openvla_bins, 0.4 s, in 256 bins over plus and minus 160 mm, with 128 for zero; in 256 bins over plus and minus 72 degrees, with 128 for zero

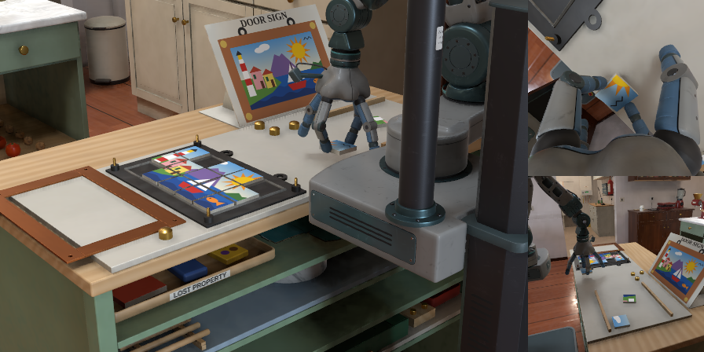R 152 -70 1779, -5 94 33, 71 -20 68, 51, tips 0 -34 157, 97 0 156, 0 36 157, -97 0 156. Base. Camera 1493, -2 -92 -38

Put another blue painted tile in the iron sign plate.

59 149 82 126 133 131 57 128 128 128 128 128 128 128 128 128 128 128 128 128 128 128
